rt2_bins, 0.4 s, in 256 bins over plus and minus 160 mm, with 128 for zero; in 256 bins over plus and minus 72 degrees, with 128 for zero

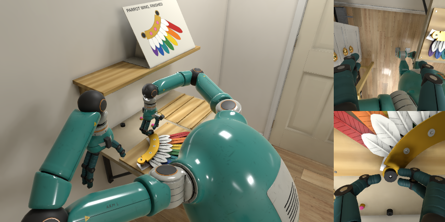R 455 -125 51, 1 2 -100, -2 100 2, 32, tips 0 -25 129, 12 24 131, -12 24 131. L 299 288 235, 0 0 -100, 0 -100 0, 126, tips 0 75 145, 12 -74 147, -12 -74 147. Base. Camera -172 605 774, 50 -69 -53, -82 -58 -2

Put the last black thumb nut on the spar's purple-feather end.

0 134 155 137 128 126 128 190 128 128 128 128 128 128 128 128 128 128 128 128 128 128 128 0 128 128 128 128 128 128 128 128 128 128 128 128
